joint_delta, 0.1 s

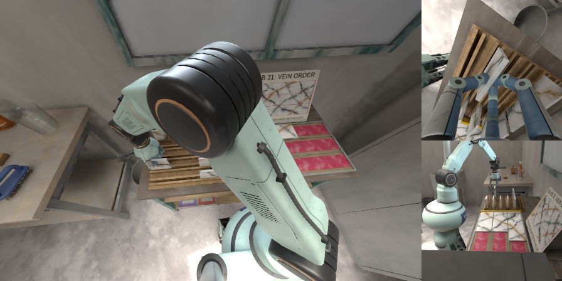R joints -52 35 96 -4 47 55, 327 422 134, 0 0 -100, 100 0 0, 4, tips 0 -14 146, 6 6 143, -6 6 143. Torso joints 322. Base. Head -6 57. Camera 38 204 709, 54 -5 -84, -10 -100 0

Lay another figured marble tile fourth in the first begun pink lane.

R500454490503556495503t500523485i485485487m515484486 B500500500 E501500
